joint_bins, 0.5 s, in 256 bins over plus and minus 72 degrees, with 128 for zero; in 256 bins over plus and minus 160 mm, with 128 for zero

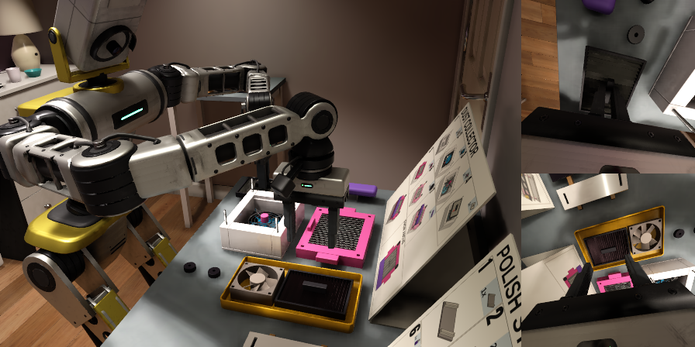R joints 96 24 -87 70 -87 97 -45, 541 -135 941, 0 0 -100, -100 -1 0, 58. L joints 75 66 -82 134 -98 90 70, 312 226 838, 0 0 -100, 4 -100 0, 11. Torso joints 329. Base. Camera 710 -734 1351, -35 83 -43, 93 36 -6

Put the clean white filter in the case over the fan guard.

128 128 128 128 128 128 128 135 143 127 142 128 152 144 130 17 128 128 128 128
